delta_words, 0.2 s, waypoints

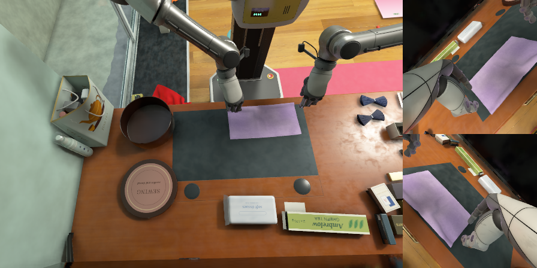R 75 747 413, -3 100 10, 30 10 -95, 18, tips 15 27 134, 16 75 135, 7 47 80, -11 43 71. L 343 747 425, 1 99 10, 21 -10 97, 18, tips 15 -27 134, 17 -75 135, 7 -47 80, -11 -44 71. Camera 856, -6 93 36, 100 7 0

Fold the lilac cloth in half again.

R left 4 up 47 near 36 tipnear 4 ccw 14 tipright 2 open 1t501499500i500500500m500500500r500500500 L right 7 up 48 near 38 tipnear 4 cw 16 tipleft 2 open 1t500500500i500500500m500499500r500500500
